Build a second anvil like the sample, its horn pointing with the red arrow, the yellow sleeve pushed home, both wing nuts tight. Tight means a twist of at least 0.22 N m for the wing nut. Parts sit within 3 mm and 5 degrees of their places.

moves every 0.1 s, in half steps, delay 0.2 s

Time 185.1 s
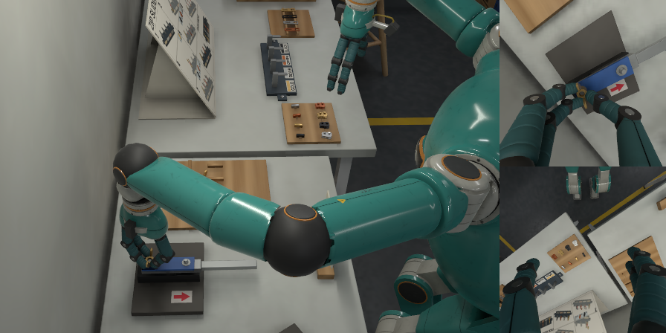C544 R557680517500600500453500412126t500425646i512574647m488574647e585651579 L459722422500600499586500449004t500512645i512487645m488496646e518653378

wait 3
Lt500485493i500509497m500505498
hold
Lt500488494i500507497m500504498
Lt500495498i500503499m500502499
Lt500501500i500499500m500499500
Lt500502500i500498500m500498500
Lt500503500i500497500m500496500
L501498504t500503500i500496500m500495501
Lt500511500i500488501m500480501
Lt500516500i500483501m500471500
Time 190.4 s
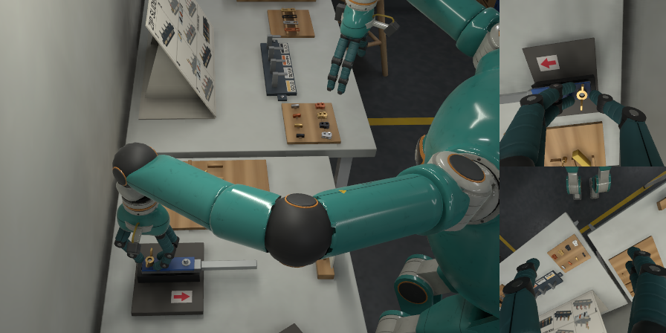C544 R557680517500600500453500412126t500425646i512574647m488574647e585651579 L459722423500600500401500514018t500518645i512482647m488481646e518650380

Lt500500499i500505500m500505500
Lt500501500i500505500m500505500
Li500505500m500505500
Li500501500m500505500
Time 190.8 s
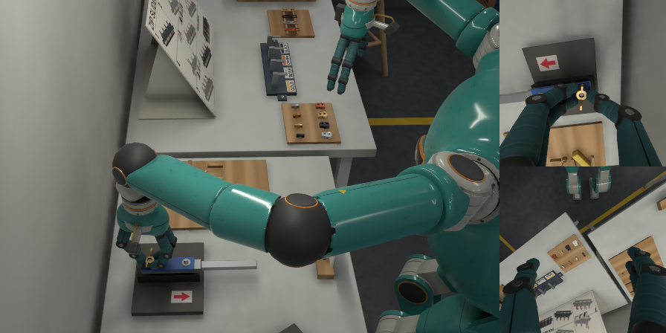C544 R557680517500600500453500412126t500425646i512574647m488574647e585651579 L459722423500600500401500514009t500514646i512488647m488487647e518650380

Lt500492497i500505498m500505498
Lt500483492i500512494m500510495
Lt500481491i500514493m500512494
Lt500485493i500512494m500510495
Lt500484493i500513494m500511495
Lm500512495
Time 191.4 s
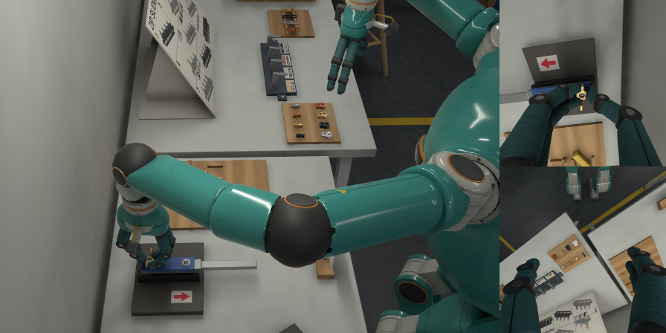C544 R557680517500600500453500412126t500425646i512574647m488574647e585651579 L459722423500600500401500514004t500513645i512491646m488491646e518650380

Lt500483492
Li500514494m500512494
Lm500513494
L500498500500504500500t500482492
L500498500500522500500t500481491i500515493
L500498500500540500500i500516493m500514494
L500498500500532500500i500516492m500514493
Lt500481490i500517492m500515493
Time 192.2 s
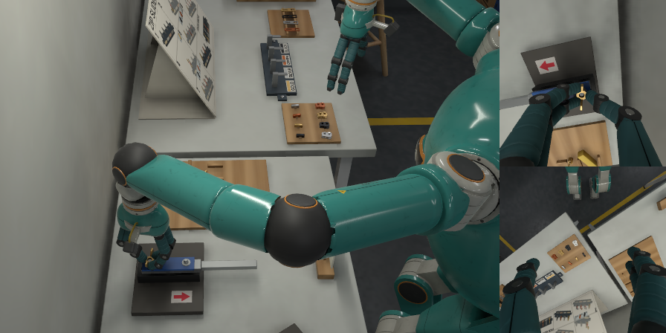C544 R557680517500600500453500412126t500425646i512574647m488574647e585651579 L459722423500600500403500525004t500512645i512491646m488491646e518650380

hold
Lt500480490
Li500518491m500516492
Lt500479489
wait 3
L502498501500524500500
L502498501500542500500
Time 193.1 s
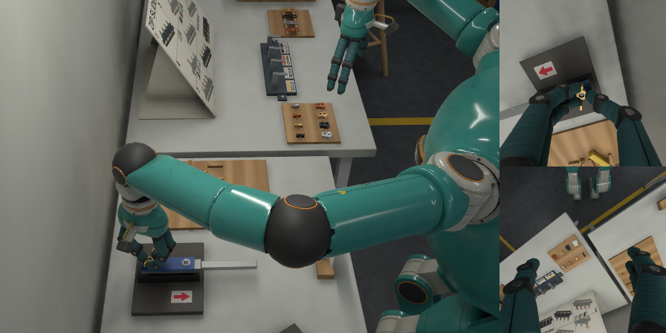C544 R557680517500600500453500412126t500425646i512574647m488574647e585651579 L459722423500600500406500535004t500512645i512491646m488491646e518651380

L500498500500530500500
L500498500500512500500
hold
hold
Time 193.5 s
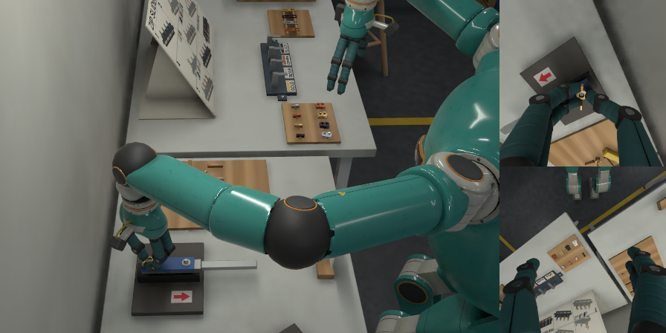C544 R556680517500600500453500412126t500425646i512574647m488574647e585651579 L459722423500600500415500553004t500512645i512491646m488491646e518651380

L503498499500522500500
L503498499500542500500
L501498498500532500500
hold
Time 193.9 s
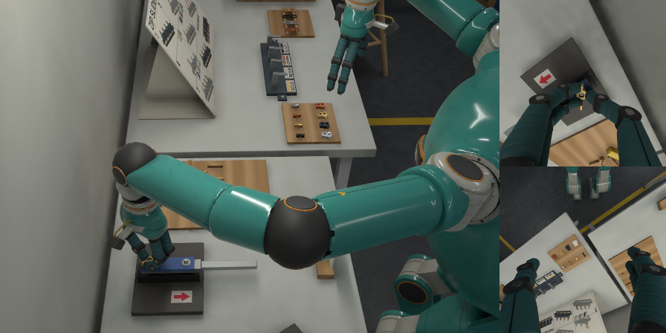C544 R556680517500600500453500412126t500425646i512574647m488574647e585651579 L459722423500600500419500559004t500512645i512491646m488491646e518651379

hold
L501498498500522500500
L501498498500542500500
L501498498500532500500
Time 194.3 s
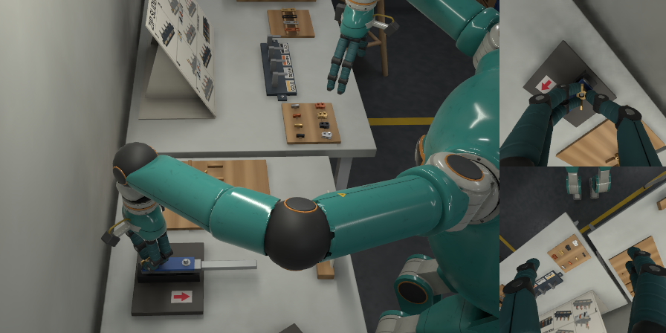C544 R557680517500600500453500412126t500425646i512574647m488574647e585651579 L459722423500600500430500572004t500512645i512491646m488491646e518652379

hold
hold
L501498498500522500500
L501498498500542500500e501492503
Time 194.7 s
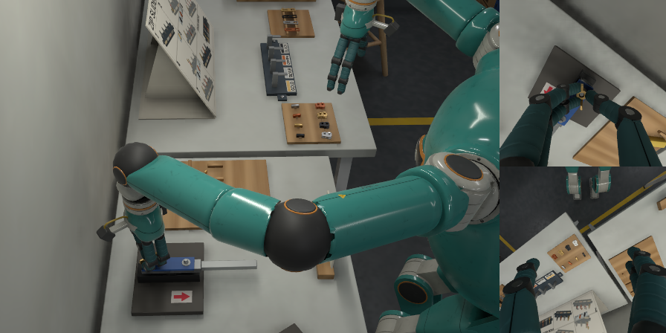C544 R557680517500600500453500412126t500425646i512574647m488574647e585651579 L459722423500600500445500583004t500512645i512491646m488491646e518652379

L501498498500532500500
hold
hold
L501498498498524499500
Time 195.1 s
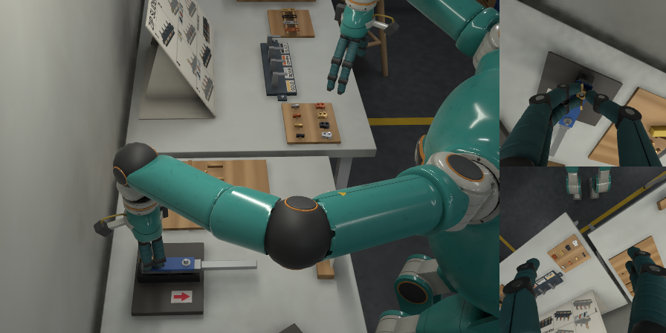C544 R557680517500600500453500412126t500425646i512574647m488574647e585651579 L459722423500600500463500593004t500512645i512491646m488491646e518651379

L501498498498542499500
L501498498500530500500
hold
L501498498500502500500
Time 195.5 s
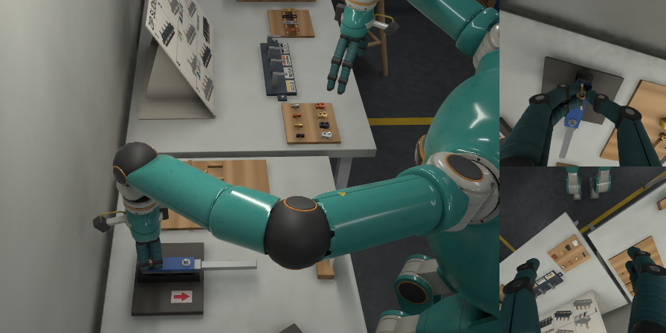C544 R556680517500600500453500412126t500425646i512574647m488574647e585651579 L459722423500600500478500598004t500512645i512491646m488491646e518651379

hold
L501498498500504500500
L501498498500524500500
L499498497500540500500
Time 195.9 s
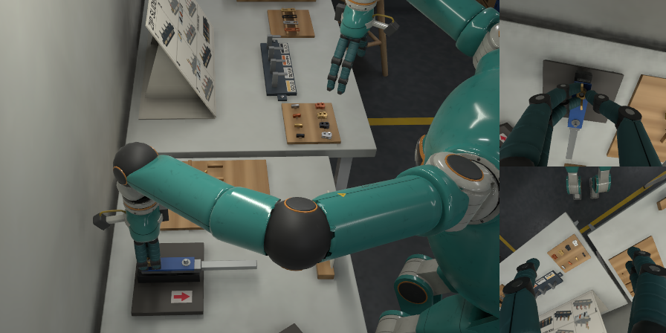C544 R556680517500600500453500412126t500425646i512574647m488574647e585651579 L459722423500600500484500599004t500512645i512491646m488491646e518651379

L499498497500530500500
hold
hold
L499498497500524500500
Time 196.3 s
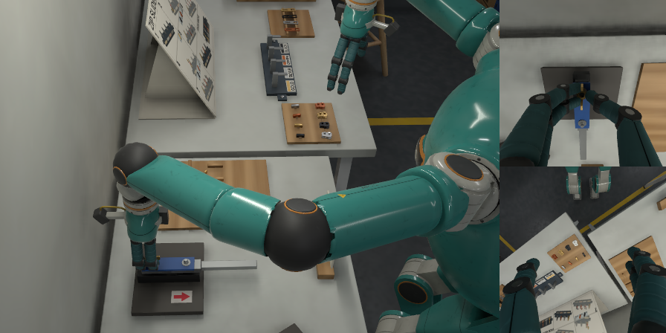C544 R557680517500600500453500412126t500425646i512574647m488574647e585651579 L459722423500600500503500600004t500512645i512491646m488491646e518652379

L499498497500542500500
L499498497499530502500
hold
L499498497498502499500
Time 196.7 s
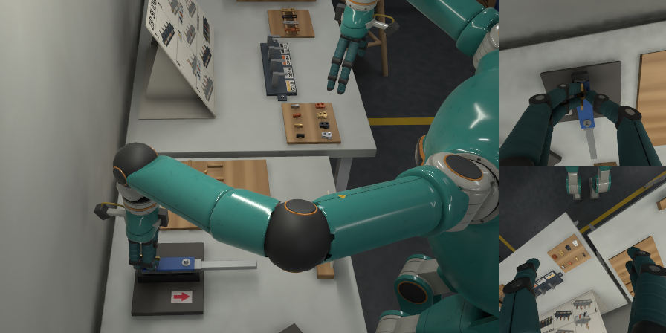C544 R557680517500600500453500412126t500425646i512574647m488574647e585651579 L459722423500600500520500598004t500512645i512491646m488492646e518652379

hold
L498498499500500500500
L499498497500504500500
L499498497500524500500
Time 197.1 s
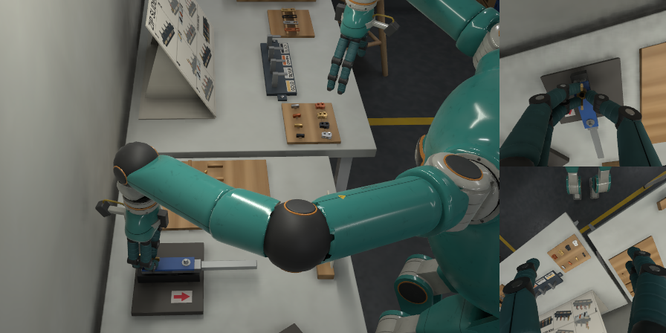C544 R557680517500600500453500412126t500425646i512574647m488574647e585651579 L459722423500600500525500597004t500512645i512491646m488492646e518652379

L499498497500540500500t500479490i500519491
L499498497500530500500
hold
L498498499
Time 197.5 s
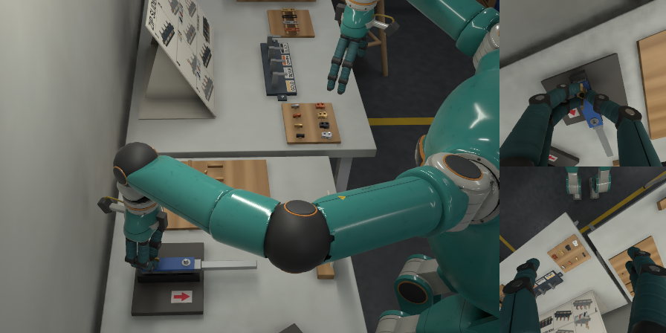C544 R557680517500600500453500412126t500425646i512574647m488574647e585651579 L459722423500600500540500592004t500512645i512491647m488492646e518652379

Li500520490m500512494
L498498499499504502500
L498498499499524502500
L496498499500540500500
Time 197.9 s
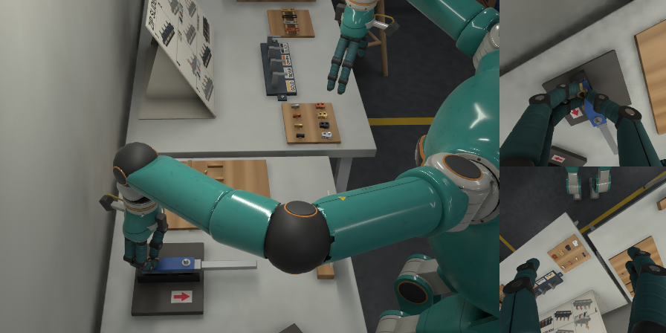C544 R557680517500600500453500412126t500425646i512574647m488574647e585651579 L459722423500600500545500590003t500513645i512491647m488493645e518653379

L496498499500530500500
hold
hold
hold
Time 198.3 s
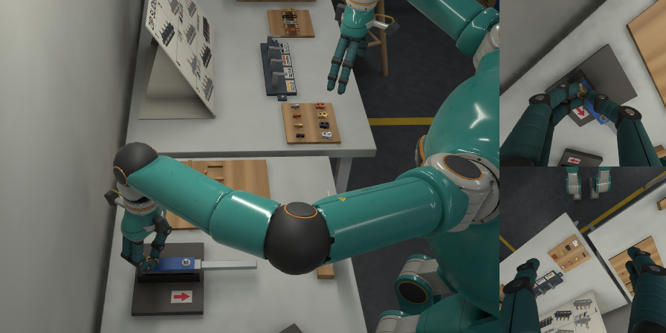C544 R557680517500600500453500412126t500425646i512574647m488574647e585651579 L459722423500600500561500579003t500513645i512491647m488494645e518653379

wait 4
L498498499500524500500e501494503
L498498499500542500500
L497498501500530500500t500479489i500521489m500510495
hold
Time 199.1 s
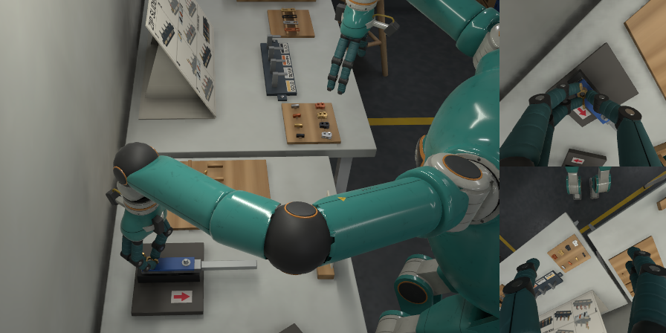C544 R557680517500600500453500412126t500425646i512574647m488574647e585651579 L459722423500600500567500574003t500513645i512491647m488494645e518652379

L497500501499504502500
hold
hold
L497498501502522501500
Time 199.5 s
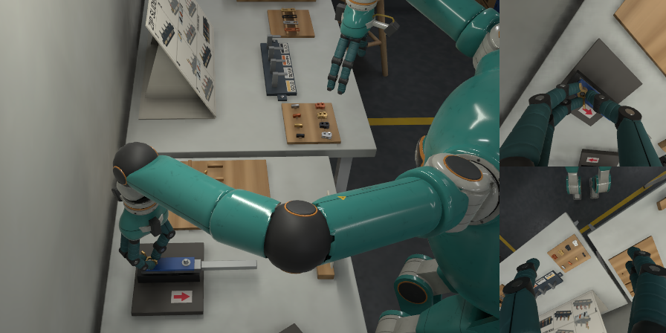C544 R557680517500600500453500412126t500425646i512574647m488574647e585651579 L459722423500600499576500564003t500513645i512490647m488494645e518652379

L497498501502542501500
L497500501500532500500
Li500523488m500509496
hold
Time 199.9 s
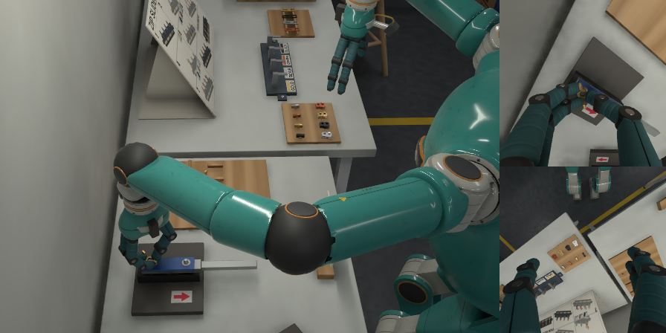C544 R557680517500600500453500412126t500425646i512574647m488574647e585651579 L459722423500600500587500550003t500512645i512490647m488495645e518653378

hold
L497500501499524502500
L497500501501542503500
L497500501502532501500
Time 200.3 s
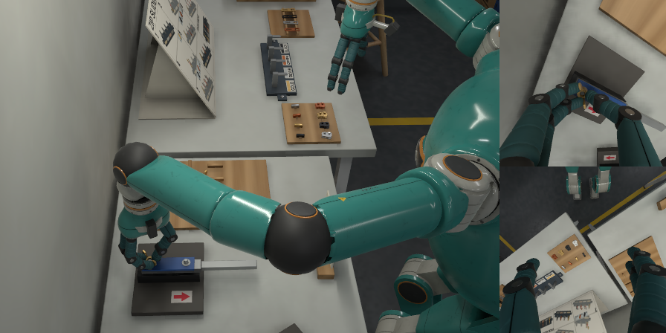C544 R557680517500600500453500412126t500425646i512574647m488574647e585651579 L459722423500600500589500546003t500512645i512490647m488495645e518653378

hold
hold
L497500503500524500500t500480490i500524487m500507497
L497500503500544500500
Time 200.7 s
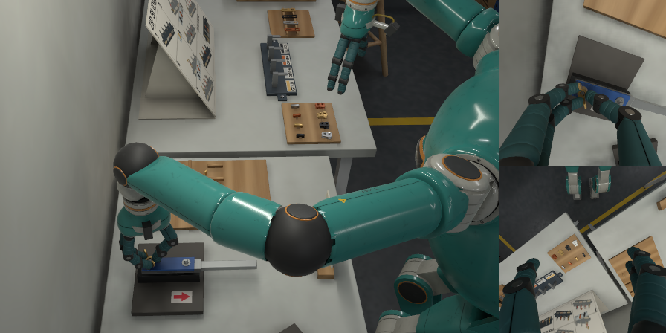C544 R557680517500600500453500412126t500425646i512574647m488574647e585651579 L459722423500600500596500529002t500512644i512489647m488495645e518653378

L501502504500532500500i500520490m500510494
hold
hold
L501504503499526502500e502492501
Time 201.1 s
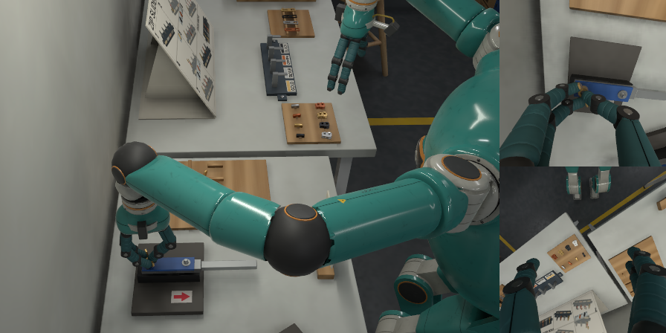C544 R557680517500600500453500412126t500425646i512574647m488574647e584651579 L459722423501600500599500510000t500507642i512489648m488498644e518653378

L499504502499544502500
L499504502500532500500
hold
hold
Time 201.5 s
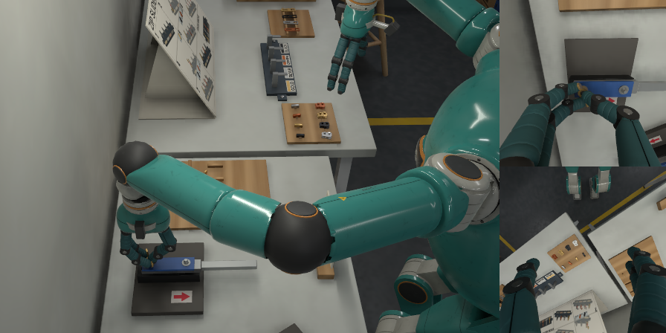C544 R557679517500600500453500412126t500425646i512574647m488574647e585651579 L459722423500600500600500494000t500507642i512488648m488498644e518653379

L501504503501524503500
L499504502501542503500
L499504502500530500500
hold
